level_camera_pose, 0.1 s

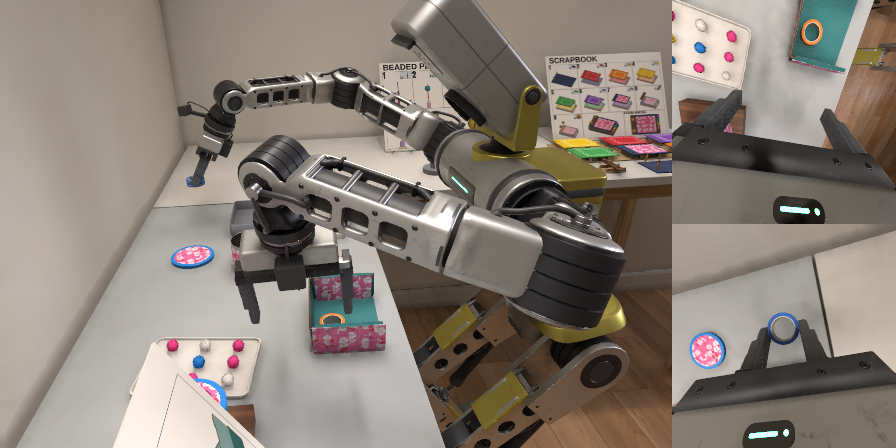R -339 412 1103, -47 88 -3, -8 -1 100, 40. L -55 381 527, 6 98 21, 100 -7 5, 110. Base. Camera 1321, -1 44 90, 100 3 0
R415603526453588497492499600040 L486595382506598521600493505110 B500500500

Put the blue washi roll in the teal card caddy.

R424603516454589497492499600029
